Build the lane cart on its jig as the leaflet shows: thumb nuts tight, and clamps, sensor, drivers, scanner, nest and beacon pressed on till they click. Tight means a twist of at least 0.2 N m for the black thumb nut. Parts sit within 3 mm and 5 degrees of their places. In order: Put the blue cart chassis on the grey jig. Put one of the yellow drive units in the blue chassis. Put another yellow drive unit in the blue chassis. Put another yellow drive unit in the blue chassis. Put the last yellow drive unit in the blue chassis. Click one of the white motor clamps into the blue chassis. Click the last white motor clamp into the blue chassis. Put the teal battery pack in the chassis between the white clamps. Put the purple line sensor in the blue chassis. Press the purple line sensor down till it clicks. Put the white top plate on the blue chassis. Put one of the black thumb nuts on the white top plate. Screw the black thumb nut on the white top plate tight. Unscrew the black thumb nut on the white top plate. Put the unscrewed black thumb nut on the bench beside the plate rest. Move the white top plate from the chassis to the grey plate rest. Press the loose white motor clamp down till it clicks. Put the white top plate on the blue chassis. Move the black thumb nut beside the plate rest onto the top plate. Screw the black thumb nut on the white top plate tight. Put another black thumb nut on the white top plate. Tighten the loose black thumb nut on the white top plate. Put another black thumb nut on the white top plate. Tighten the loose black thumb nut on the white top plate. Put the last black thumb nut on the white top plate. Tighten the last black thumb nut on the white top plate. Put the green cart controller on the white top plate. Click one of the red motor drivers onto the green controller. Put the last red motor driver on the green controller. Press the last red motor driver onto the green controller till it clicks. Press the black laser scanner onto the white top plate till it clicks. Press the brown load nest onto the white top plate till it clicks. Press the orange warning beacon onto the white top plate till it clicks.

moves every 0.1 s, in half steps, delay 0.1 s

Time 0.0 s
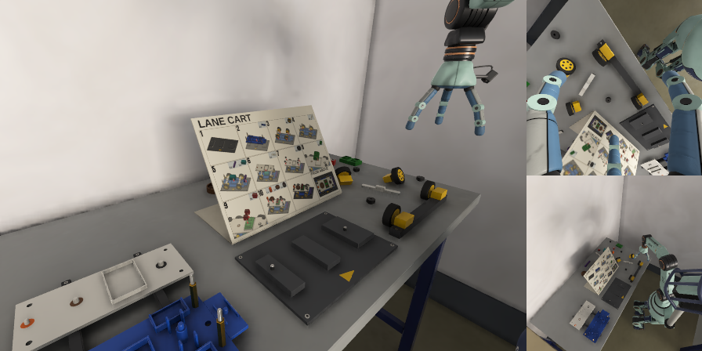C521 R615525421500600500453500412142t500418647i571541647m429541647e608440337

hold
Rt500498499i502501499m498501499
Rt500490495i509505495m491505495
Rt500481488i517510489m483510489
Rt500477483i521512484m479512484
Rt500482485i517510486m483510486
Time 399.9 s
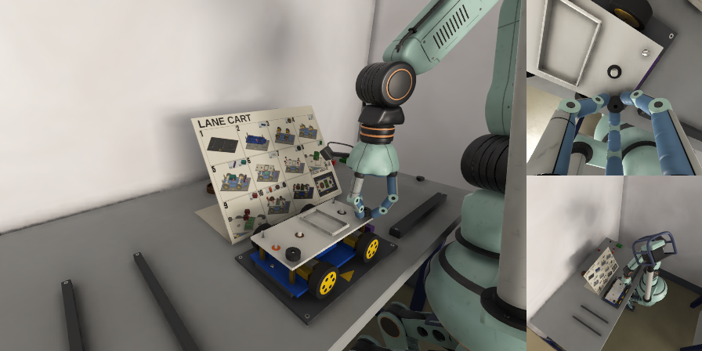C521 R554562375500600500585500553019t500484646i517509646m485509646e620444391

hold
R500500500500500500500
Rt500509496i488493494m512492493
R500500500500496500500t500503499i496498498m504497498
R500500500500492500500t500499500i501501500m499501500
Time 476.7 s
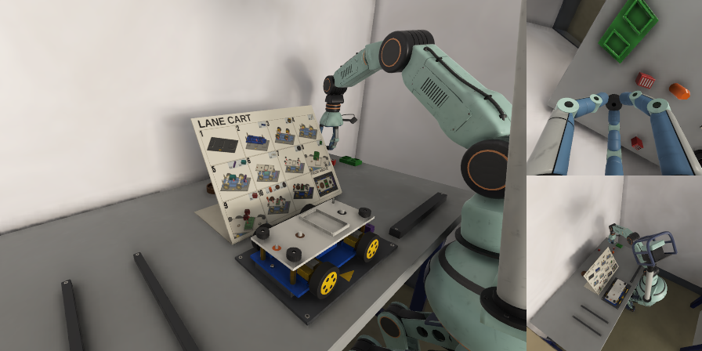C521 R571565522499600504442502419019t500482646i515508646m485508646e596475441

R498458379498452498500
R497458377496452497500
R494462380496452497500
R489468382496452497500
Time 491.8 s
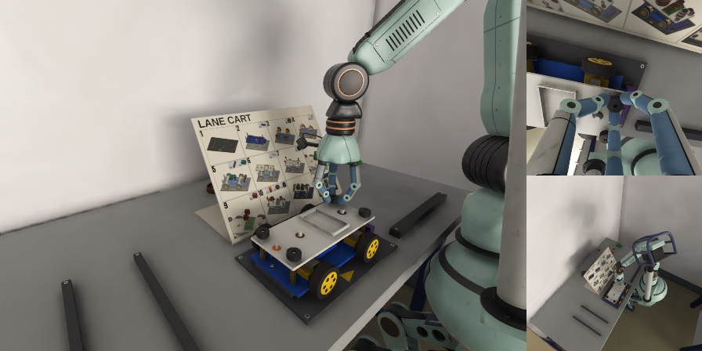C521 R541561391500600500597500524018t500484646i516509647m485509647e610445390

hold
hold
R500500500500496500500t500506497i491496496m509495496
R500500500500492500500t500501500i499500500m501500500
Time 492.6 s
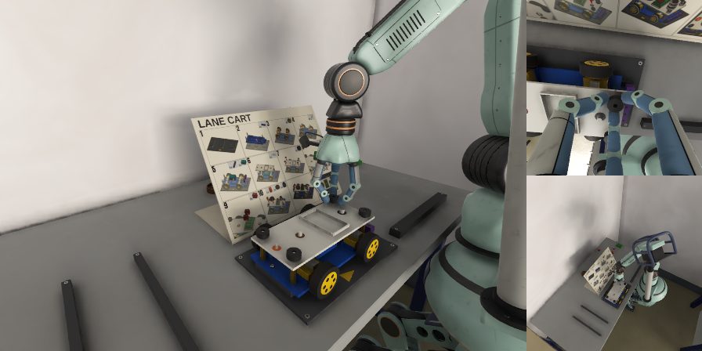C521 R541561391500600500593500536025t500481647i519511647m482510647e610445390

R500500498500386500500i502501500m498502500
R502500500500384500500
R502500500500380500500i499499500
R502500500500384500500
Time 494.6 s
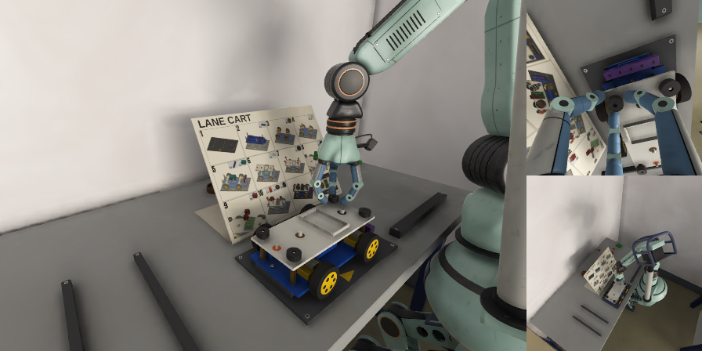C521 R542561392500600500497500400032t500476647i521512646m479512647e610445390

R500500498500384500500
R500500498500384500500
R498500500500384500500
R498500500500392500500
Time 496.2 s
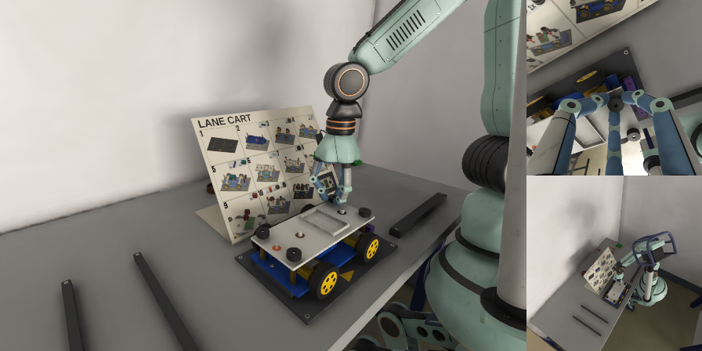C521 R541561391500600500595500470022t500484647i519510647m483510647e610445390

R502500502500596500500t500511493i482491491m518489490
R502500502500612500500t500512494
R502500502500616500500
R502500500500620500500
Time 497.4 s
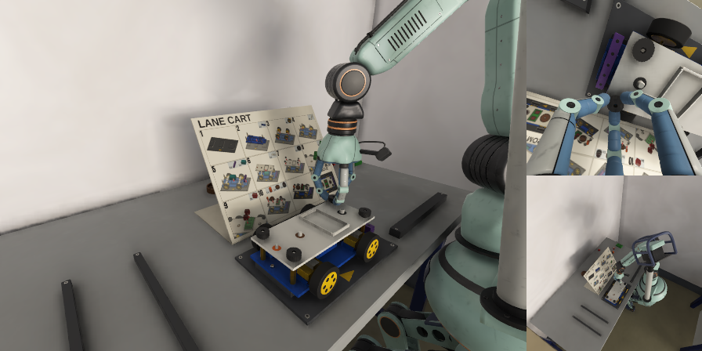C521 R542561392500600500410500456019t500484646i517509646m485509647e611445390

R501500496500618500500
R501500496500616500500
R500500498500618500500
R498500498500618500500
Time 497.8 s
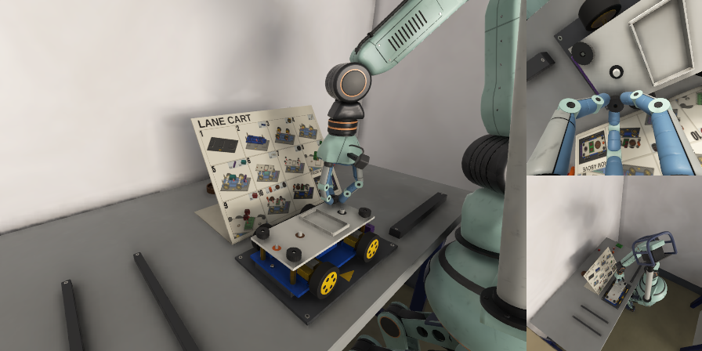C521 R542561391500600500409500541019t500485646i516509646m485509647e610445390

R498500498500618500500
R498500498500618502500
R498500500500618502500
R498500500500616500500
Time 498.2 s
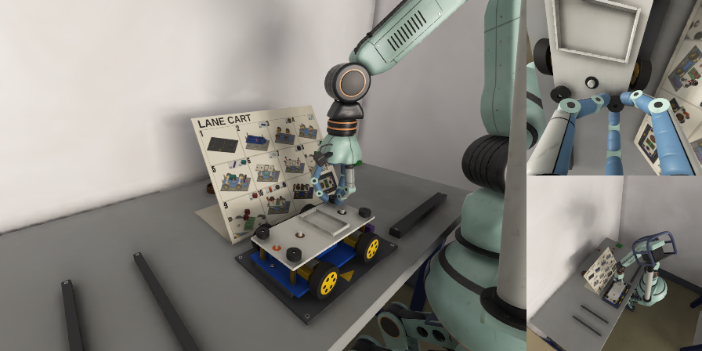C521 R542561391500600500475500597019t500485646i516509646m485509647e610445390

R498500500500616500500
R498500500500618500500
R498500502500616500500
R498500502500616500500
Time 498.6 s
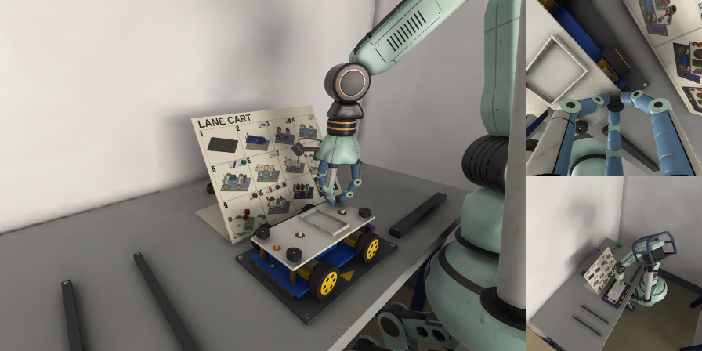C521 R542561391500600500559500580019t500484646i516509646m485509647e610445390

R498500502502608500500
R500500502502566500500
R500500500500526500500
Rt500510495i486494493m515492492
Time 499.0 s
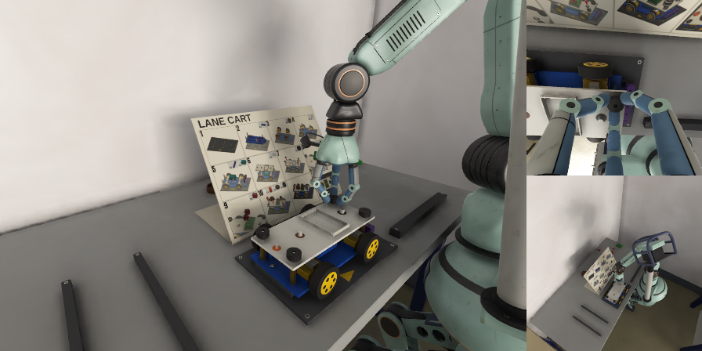C521 R541561391500600500598500521019t500484646i516509646m485509647e610445390

Rt500508497i488496495m513493494
R500500500500498500500t500506497i491497496m510495495
R500500500500494500500t500502499i497499499m503498499
R500500500500492500500t500499500i501500500m499500500
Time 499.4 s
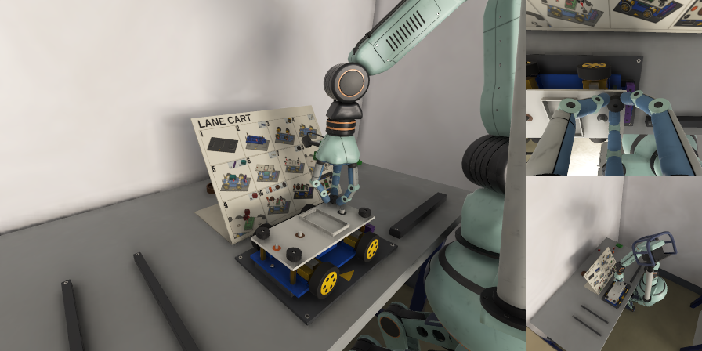C521 R541561391500600500598500520019t500484646i517510646m484509647e610445390

R500500500500488500500t500497500i502501500m498501500
R500500500500476500500t500495500i504502500m496502500
R500500500500440500500t500494500i505503500m496503499
R500500498500402500500i503502500
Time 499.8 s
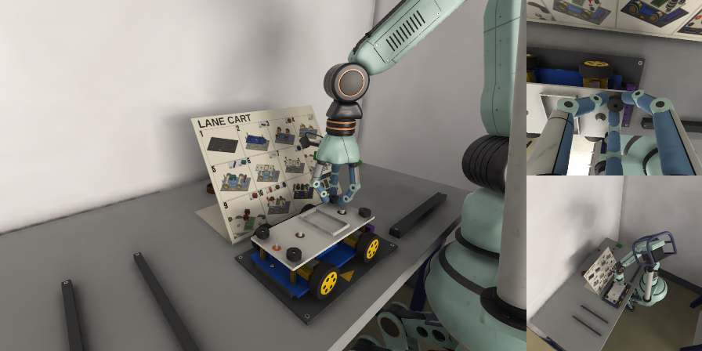C521 R541561391500600500595500530025t500481646i519511646m482510647e610445390

R502500498500384500500i501500500
R502500498500384500500i499499500
R502500500500384500500
R502500500500380500500i499500500
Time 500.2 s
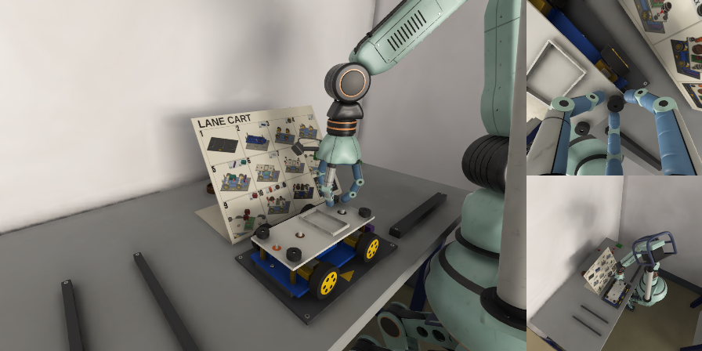C521 R542561391500600500545500589032t500476646i522512646m479512646e610445390

R502500500500384500500
R502500500500382498500
R502500502500382498500
R500500502498380500500
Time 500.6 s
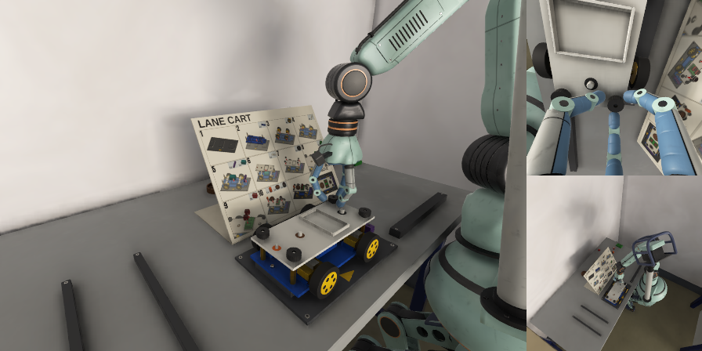C521 R542561391500600501459499591032t500476646i521512646m479512646e610445390

R500500502498382500500
R500500502500382500500
R500500502500384500500
R500500502500384500500
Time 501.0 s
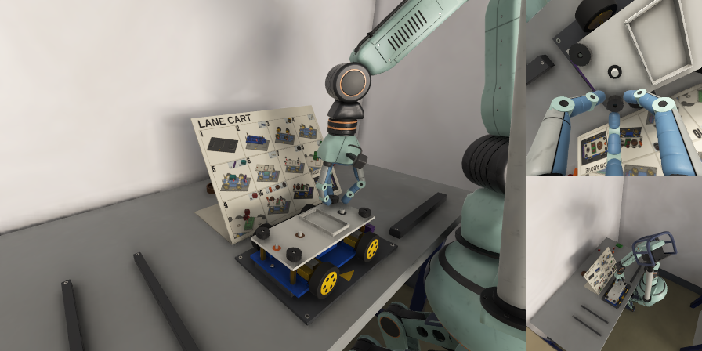C521 R542561391500600500401500513032t500476646i521512646m479512646e610445390

R500500502500384500500
R500500500500380500500
R498500500500382498500
R498500502500384498500
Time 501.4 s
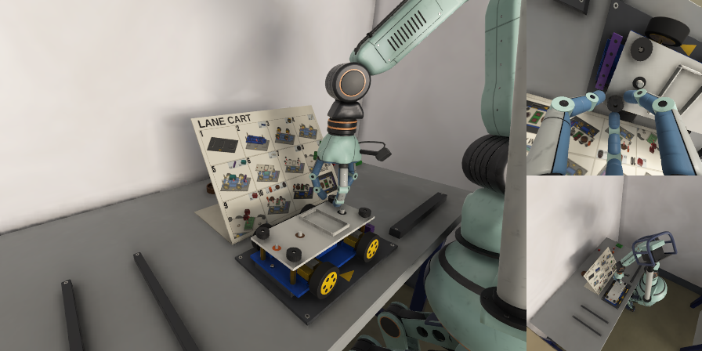C521 R542561391500600500421500439032t500476646i521512646m479512646e611445390

R498500502500384500500
R500500500500384500500
R500500498500382500500
R498500500500380500500
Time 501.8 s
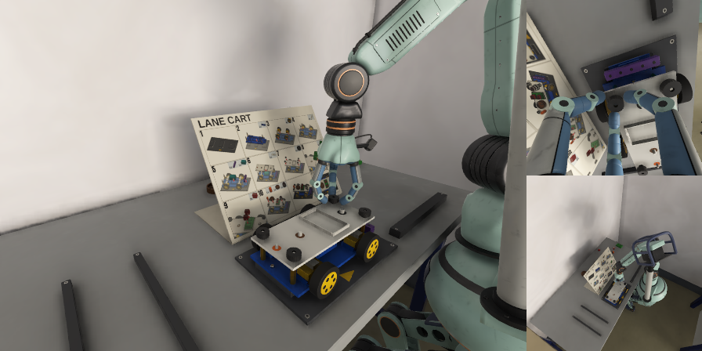C521 R542561392500600500496500400032t500476646i521512646m479512646e610445390

R498500500500382500500
R498500498500384500500
R498500498500384500500
R498500500500392500500
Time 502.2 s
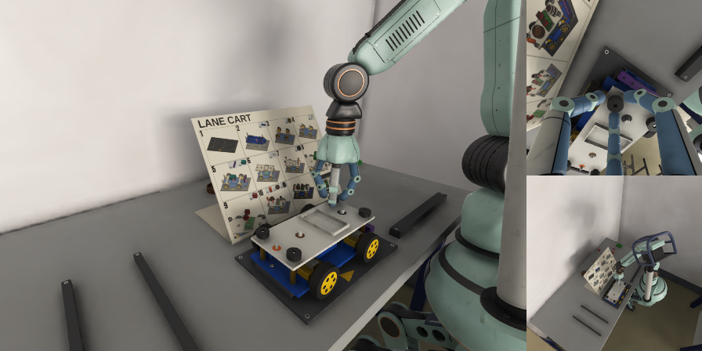C521 R541561391500600500583500444032t500476646i521512646m479512646e610445390

R500500500500430500500
hold
R500500500500496500500
hold
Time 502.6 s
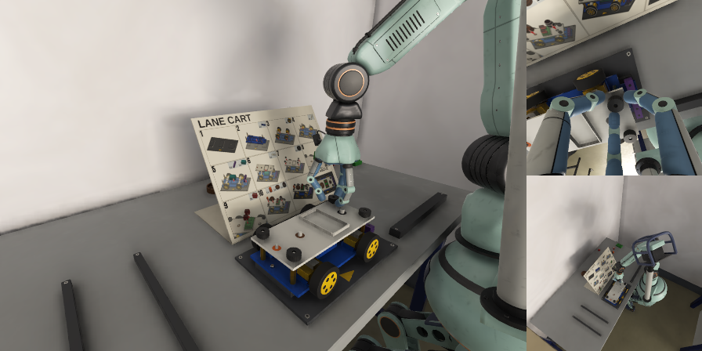C521 R541561391500600501598500482032t500476646i521512646m479512646e610445390

hold
R500500500500504500500t500505500i496497500m504498500
R500500500500508500500
R500500500500510500500t500505500i496497500
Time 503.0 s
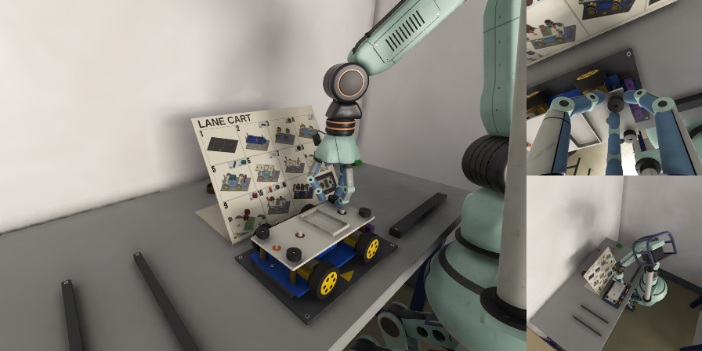C521 R541561391500600501598500482030t500477646i520512647m479512646e609445390

R500500500500510500500t500505500i498499500m504498500
R500500500500514500500t500505500i500501500m504498500
R500500500500524500500t500505500m501499500
R502500500500560500500t500503498i494497497m504497498
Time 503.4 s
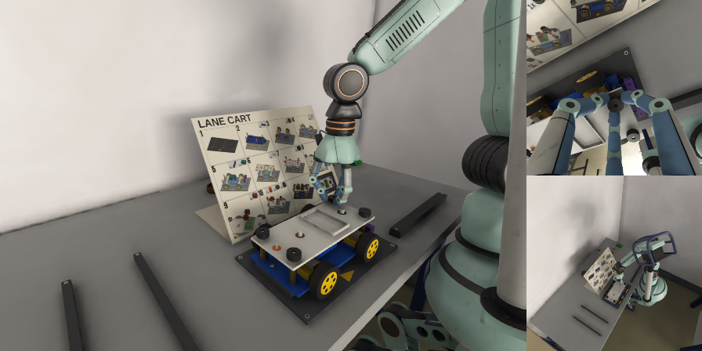C521 R541561391500600500596500473022t500483647i518510647m483510647e609445390

R502500502500596500500t500507496i487493494m509494495
R502502502500614500500t500509495i485491493m512492493
R502500500500616500500t500510495i485492493m513492493
R502500500500616500500t500511494i484491492m514491492
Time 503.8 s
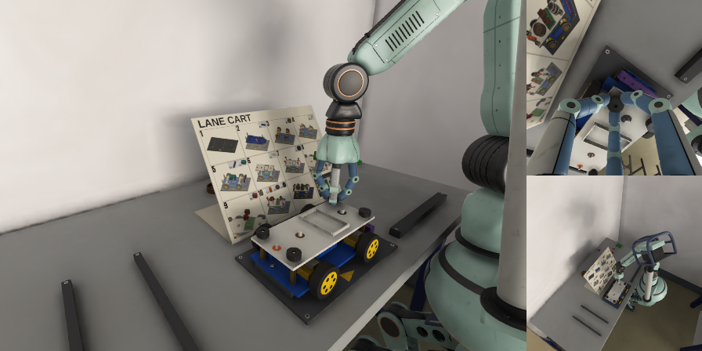C521 R541561391500600500562500422019t500484646i517509646m484510646e609445390

R502500500500616500500t500512494m515491492
R502500500500618500500
R502500500500618500500
R502500498500618500500
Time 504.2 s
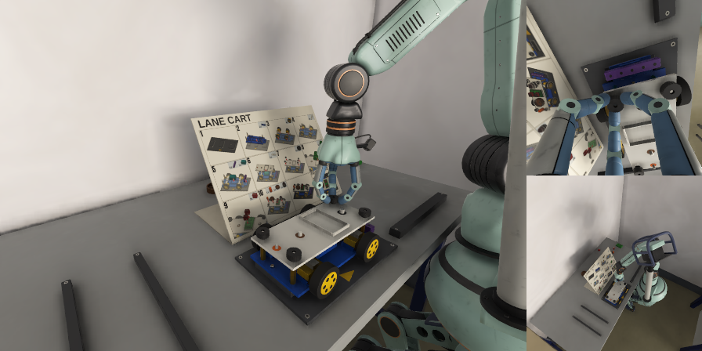C521 R542562392500600500479500402019t500485646i516509646m485509646e610445390

R502500498502618500500
R502500498502616500500
R502500498500616500500
R500500498500618500500
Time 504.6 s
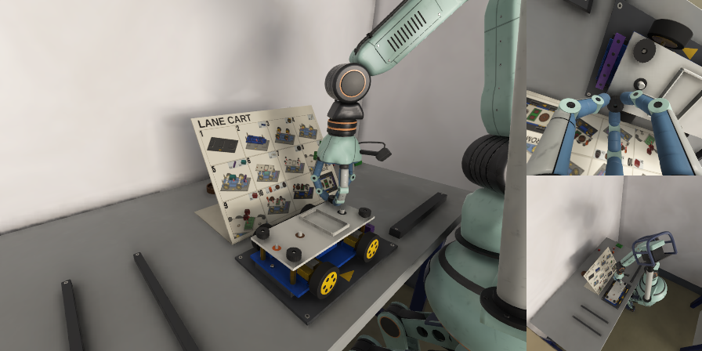C521 R542562391500600501411500455019t500485646i516509646m485509646e610445390

R500500498500618500500
R500500498500618502500
R498500498500616502500
R498500498500614500500
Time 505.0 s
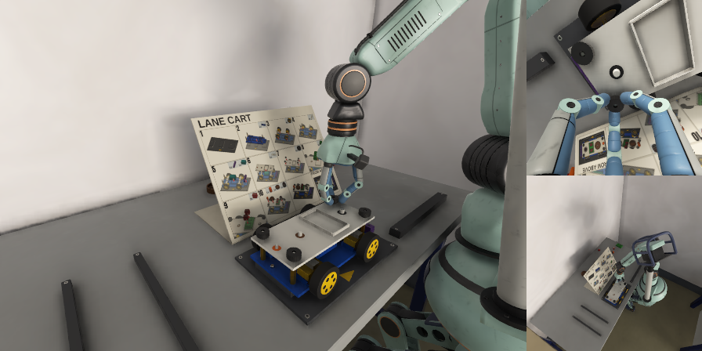C521 R542562391500600500409500542019t500485646i516509646m485509646e610445390

R498500498500616500500
R498500498500620500500
R498500500500616500500
R498500500500618500500
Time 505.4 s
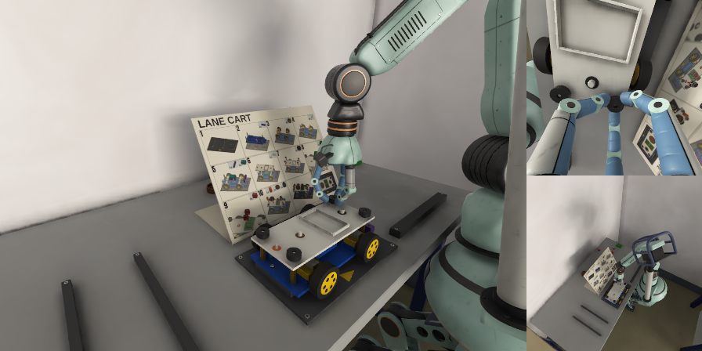C521 R542562391500600500485500599019t500485646i516509646m485509646e610445390

R498500500500616500500
R498500500500616500500
R498500502502620500500
R498500502502618500500
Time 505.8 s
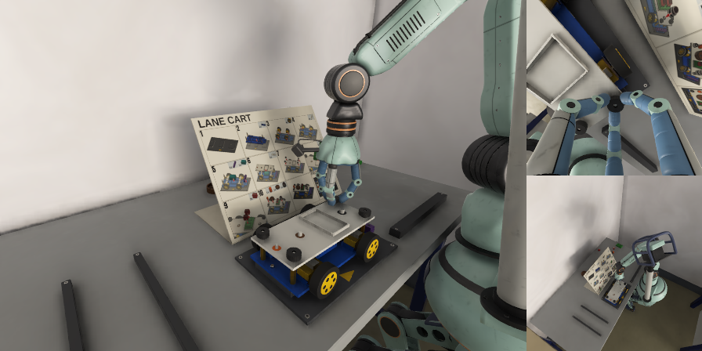C521 R542562391500600500558500581019t500485646i516509646m485509646e610445390

R498500502500610500500
R500500502500568500500
R500500500500524500500
hold
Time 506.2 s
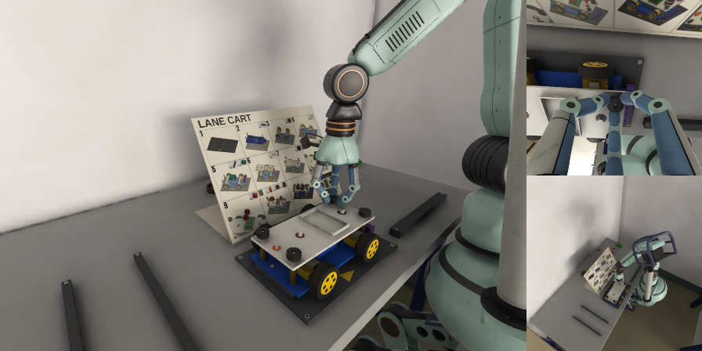C521 R541562391500600500598500522019t500485646i516509646m484509646e609445390

hold
R500500500500496500500t500506497i492495496m508495496
R500500500500492500500t500501500i499500500m501500500
R500500500500486500500t500498500i502501500m498501500
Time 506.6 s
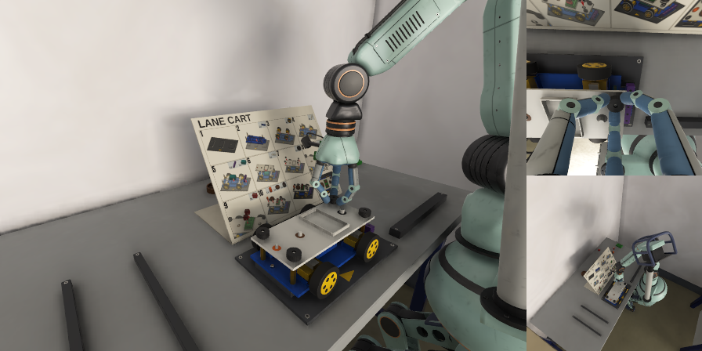C521 R541562391500600500598500521019t500484646i516509646m484509646e609445390

R500500500500476500500t500496500i503502500m497502500
R500500498500444500500t500496500i504502500m497502500
R500500498500410500500t500497500i503501500
R500500498500394500500t500497500i501500500
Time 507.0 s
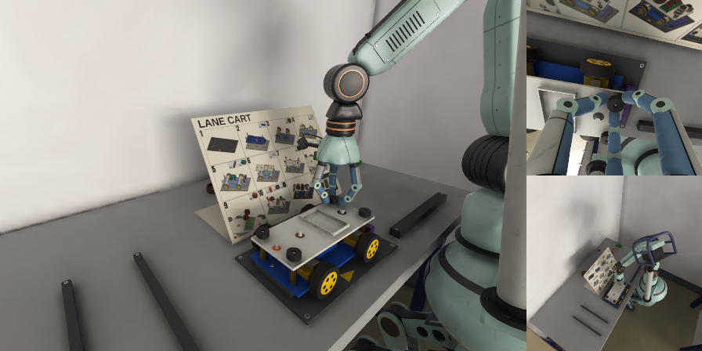C521 R541562391500600500590500543026t500480646i519511647m481511646e609445390

R502500500500394500500t500497500
R502500500500390500500m499500500
R502500500498390500500
R502500500498390500500t500499500
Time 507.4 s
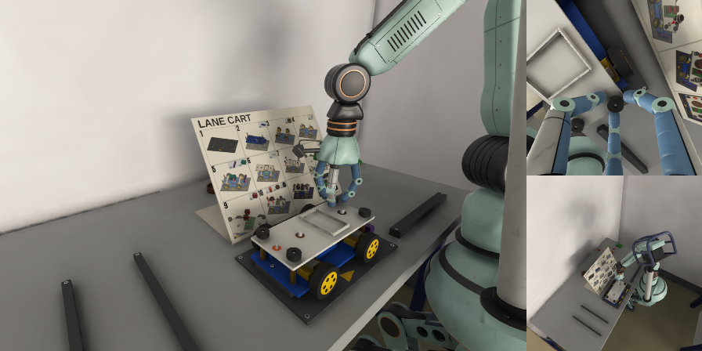C521 R542562391500600501531500595030t500477646i521512647m480512646e610445390

R502500500500392500500
R502500500500392500500
R502500500500392500500i500501500
R500500500500392500500
